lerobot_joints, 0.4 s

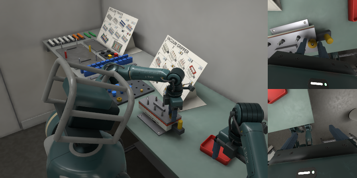R joints 125 58 -88 104 -63 115 -128, 375 -282 200, 0 0 -100, 0 -100 0, 110. L joints 108 26 -92 85 -74 97 -147, 490 100 95, 0 0 -100, -44 -90 0, 38. Torso joints 255. Base. Camera -160 -534 821, 48 69 -54, 82 -57 -1
{"right_j1.pos": 124.7, "right_j2.pos": 58.5, "right_j3.pos": -88.2, "right_j4.pos": 104.2, "right_j5.pos": -62.8, "right_j6.pos": 115.0, "right_j7.pos": -127.9, "right_grip.pos": 100, "left_j1.pos": 108.1, "left_j2.pos": 26.1, "left_j3.pos": -91.8, "left_j4.pos": 85.0, "left_j5.pos": -74.3, "left_j6.pos": 97.3, "left_j7.pos": -146.7, "left_grip.pos": 34, "t1.pos": 255.1, "forward.pos": 0.0, "left.pos": 0.0, "turn_left.pos": 0.0}

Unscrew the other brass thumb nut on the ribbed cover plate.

{"right_j1.pos": 124.7, "right_j2.pos": 58.4, "right_j3.pos": -88.1, "right_j4.pos": 104.1, "right_j5.pos": -62.8, "right_j6.pos": 115.1, "right_j7.pos": -127.9, "right_grip.pos": 100, "left_j1.pos": 110.7, "left_j2.pos": 25.9, "left_j3.pos": -95.4, "left_j4.pos": 85.0, "left_j5.pos": -72.0, "left_j6.pos": 95.2, "left_j7.pos": -111.0, "left_grip.pos": 17, "t1.pos": 254.4, "forward.pos": -0.1, "left.pos": 0.1, "turn_left.pos": 0.0}
